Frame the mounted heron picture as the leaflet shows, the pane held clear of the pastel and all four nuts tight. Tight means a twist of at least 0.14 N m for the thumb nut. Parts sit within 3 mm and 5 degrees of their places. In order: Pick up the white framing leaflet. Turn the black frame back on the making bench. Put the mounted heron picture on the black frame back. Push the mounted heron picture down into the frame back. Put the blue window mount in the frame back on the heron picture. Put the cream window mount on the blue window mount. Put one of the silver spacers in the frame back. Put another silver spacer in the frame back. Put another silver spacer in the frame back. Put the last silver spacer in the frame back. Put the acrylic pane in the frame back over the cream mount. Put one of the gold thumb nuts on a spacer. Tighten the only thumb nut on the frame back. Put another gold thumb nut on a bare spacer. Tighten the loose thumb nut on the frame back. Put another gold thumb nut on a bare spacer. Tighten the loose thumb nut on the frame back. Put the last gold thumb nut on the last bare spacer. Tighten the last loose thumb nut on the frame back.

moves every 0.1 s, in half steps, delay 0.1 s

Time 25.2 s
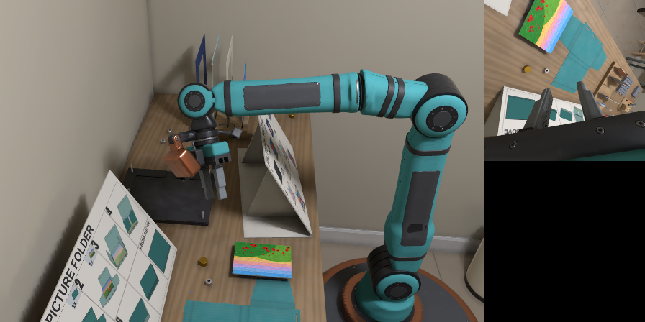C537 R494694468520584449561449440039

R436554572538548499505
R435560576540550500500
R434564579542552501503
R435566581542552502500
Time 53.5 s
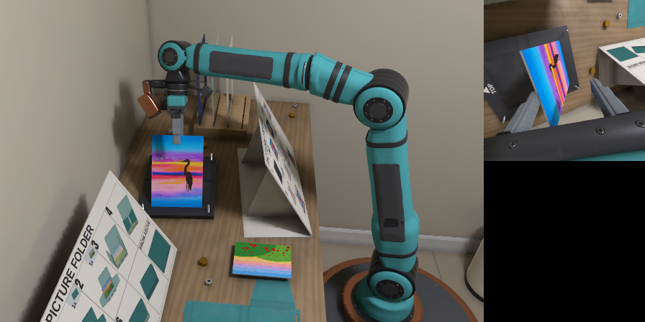C537 R466698532502591459501459409080

R504496500
R502500506
R498508514
R494518524
R494528534
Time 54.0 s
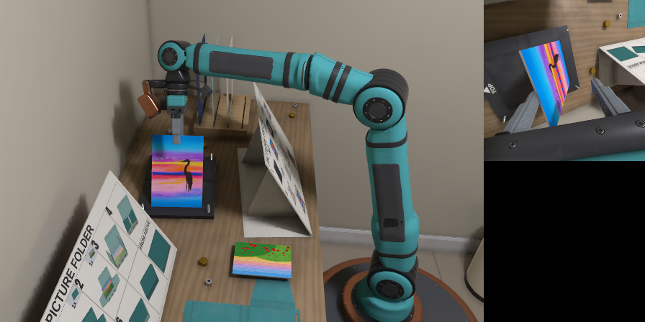C537 R466699533502591459501459409080

R498536540
R500544544502500500500
R504552546504500500500
R506556548508500500500
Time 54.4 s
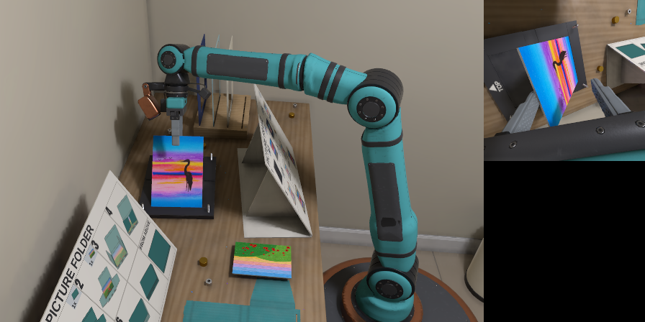C537 R464704539502591459501459409080

R506560546510500502500
R506562544510500502500
R504564540510500500500
R504566534510500500500
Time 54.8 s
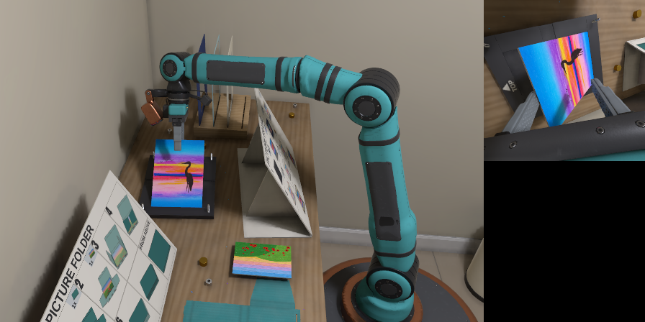C537 R465714546501593463501463407080

R502566528510500500500
R504562522510500500500
R504558518508500500500
R504554514508500500500
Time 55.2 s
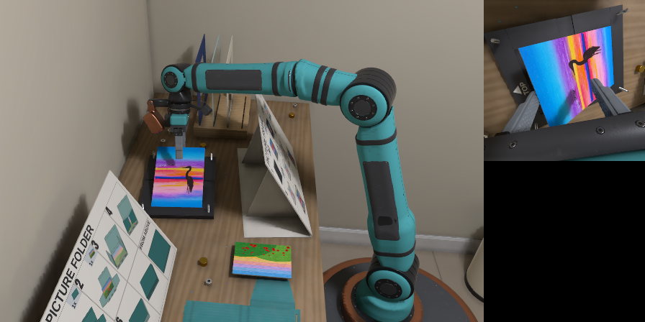C537 R465726551502595468501468405080

R502548510
R502540506
R502532504502500502500
R502524502
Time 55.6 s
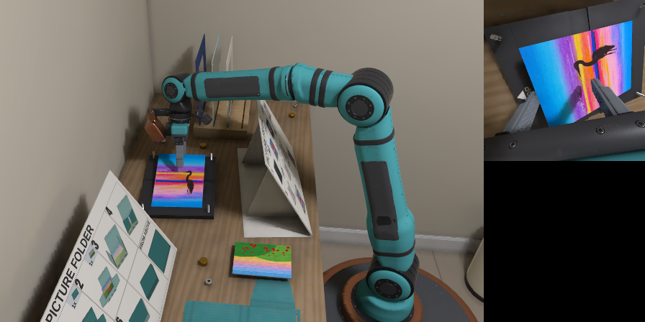C537 R465734553502596471501471404080

R502518502
R500512502
R502508502
R502502502
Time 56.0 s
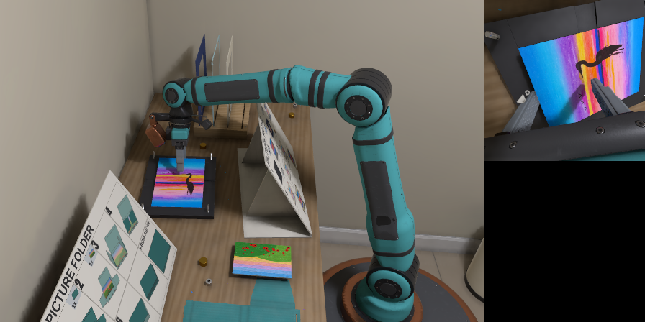C537 R465738554501596472501472404080

R502498504
R502496506
R502488508
R504476510
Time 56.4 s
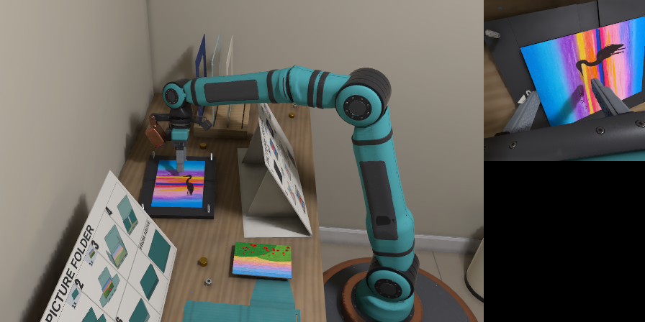C537 R465739554501596472501472404080

R504462508
R504448504
R504450502
hold
